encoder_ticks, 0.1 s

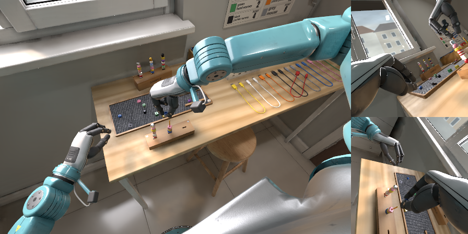R joints 100 61 -100 130 60 -50 39, 456 -163 126, 0 0 -100, 76 65 0, 1, tips 16 34 125, 16 57 127, 6 44 65. L joints 22 29 -43 102 -41 1 81, 519 21 55, 49 -64 -59, -54 30 -79, 2, tips 15 -38 124, 21 -55 125, 4 -56 125. Torso joints 228. Base. Camera 166 -36 523, 52 -29 -80, -49 -87 0
3182,2740,908,3521,2726,1477,2489,1,16,34,125,16,57,127,6,44,65,2303,2374,1560,3205,1581,2059,2967,2,15,-38,124,21,-55,125,4,-56,125,228,0,0,2048

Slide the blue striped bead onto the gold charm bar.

3178,2756,907,3540,2720,1475,2491,0,16,42,124,17,49,124,6,44,67,2303,2374,1560,3205,1581,2058,2967,2,15,-38,124,21,-56,125,4,-56,125,228,0,0,2048
